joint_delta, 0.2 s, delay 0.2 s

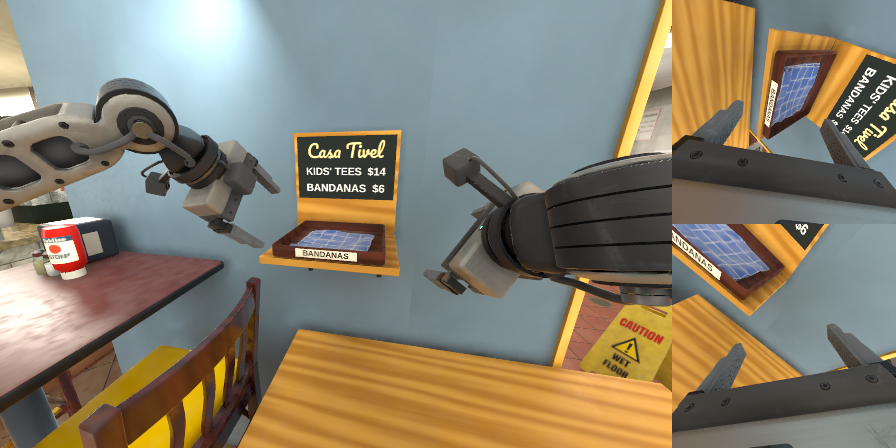R joints 143 48 -110 135 -119 79 -138, 449 -165 492, 91 -5 -40, 28 -64 72, 108. L joints 114 49 -78 103 -93 72 133, 523 146 521, 68 -35 -65, 65 -12 75, 102. Torso joints 485. Base. Head 2 15. Camera 133 3 608, 97 3 -26, 3 -100 0

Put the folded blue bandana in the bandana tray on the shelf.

L485599517614488475514508 B500500500 E500500
